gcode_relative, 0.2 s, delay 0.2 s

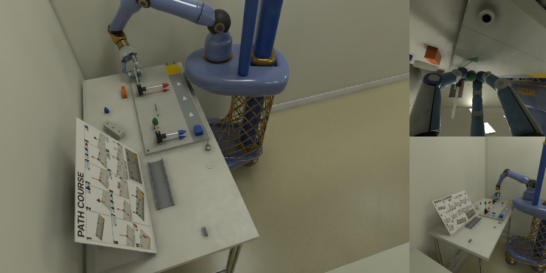R 474 59 57, -48 63 -61, -87 -41 27, 13, tips 0 -30 147, 7 1 148, -6 2 148. Base. Camera 78 1161 868, 3 -64 -77, -100 -4 -1

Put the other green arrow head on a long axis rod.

G91 G1 X0.0 Y0.0 Z0.0 A0.0 B0.0 C0.0 S22.9
M100 (thumb) 0.0 -5.4 0.1
M100 (index) 6.8 4.5 -0.4
M100 (middle) -5.3 2.9 0.3
